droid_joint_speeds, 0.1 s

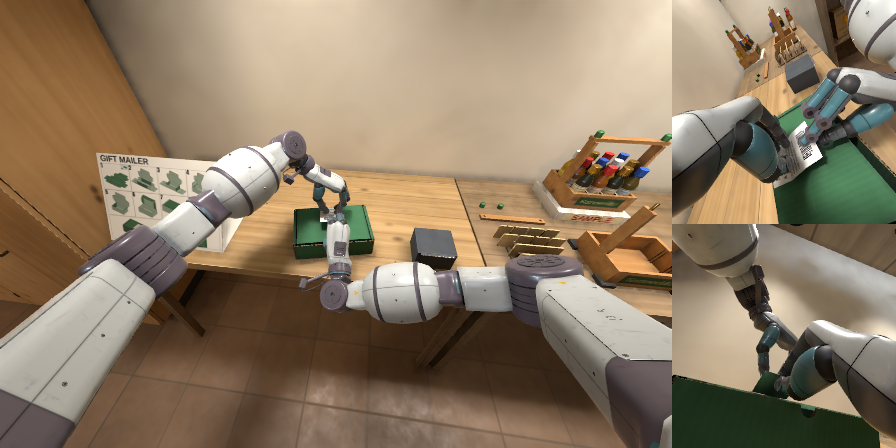R joints 75 31 -100 96 -58 -92 128, 771 -56 893, 96 0 -27, 26 -23 94, 0, tips 22 45 154, 26 60 154, 8 56 78. L joints 84 16 -60 62 87 -72 -56, 824 -57 890, -1 -1 -100, 0 100 -1, 15, tips 22 -42 151, 30 -76 153, 6 -79 153. Torso joints 488. Base. Head -6 45. Camera 192 -8 1455, 70 -7 -71, -10 -99 0

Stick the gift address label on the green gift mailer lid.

[0.00, -0.01, 0.00, -0.01, 0.00, 0.00, 0.01, 1.00, 0.000, 0.000, 0.000, 0.000, 0.000, 0.000, 0.000, 0.000, 0.000, 0.08, 0.04, -0.11, 0.04, 0.11, 0.03, 0.05, 0.83, -0.012, 0.096, 0.017, 0.000, -0.073, 0.025, 0.000, -0.033, 0.012, 0.002, 0.000, 0.000, 0.00, 0.00, 0.00]
